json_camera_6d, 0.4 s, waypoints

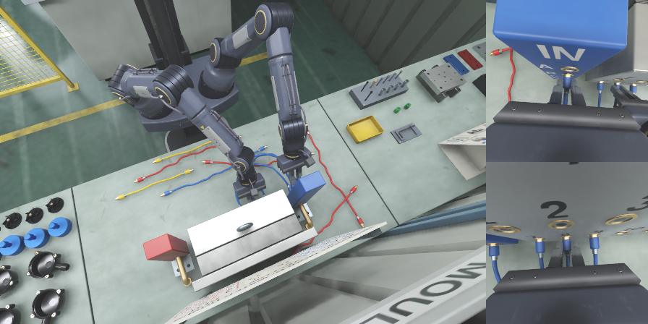R 42 160 965, 19 76 62, -92 36 -16, 15. L 194 65 907, 18 76 63, -92 36 -16, 15. Base. Camera 1019, 1 -38 -92
{"right": {"position": [0.042, 0.160, 0.965], "rotation": [0.344, 0.543, -0.766, -0.920, 0.360, -0.158], "gripper": 0.015}, "left": {"position": [0.194, 0.065, 0.907], "rotation": [0.345, 0.547, -0.763, -0.920, 0.356, -0.161], "gripper": 0.015}, "base": [0.000, 0.000, 0.000]}

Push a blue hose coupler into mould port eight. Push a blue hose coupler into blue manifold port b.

{"right": {"position": [0.042, 0.158, 0.966], "rotation": [0.347, 0.544, -0.764, -0.920, 0.357, -0.163], "gripper": 0.026}, "left": {"position": [0.193, 0.063, 0.907], "rotation": [0.346, 0.547, -0.762, -0.920, 0.356, -0.162], "gripper": 0.026}, "base": [-0.001, 0.000, 0.000]}
